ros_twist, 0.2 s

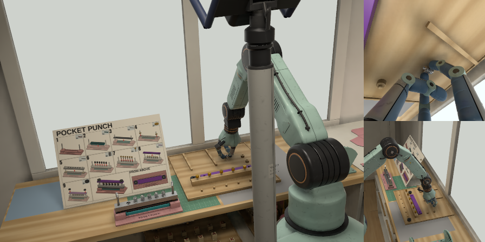R 585 -97 23, 26 -3 -96, 96 -12 26, 27, tips 0 29 102, 16 10 148, -16 9 148. Base. Camera -601 646 787, 84 -38 -38, -44 -90 -7

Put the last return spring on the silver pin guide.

twist: {linear: {x: 0.000, y: 0.000, z: 0.000}, angular: {x: 0.00, y: 0.00, z: 0.00}}
gripper: {position: 0.032}
thumb: {thumb_x: 0.000, thumb_y: 0.000, thumb_z: 0.000}
index: {index_x: -0.001, index_y: 0.017, index_z: -0.005}
middle: {middle_x: -0.003, middle_y: 0.014, middle_z: -0.004}
cmd_vel: {linear: {x: 0.000, y: 0.000}, angular: {z: 0.00}}
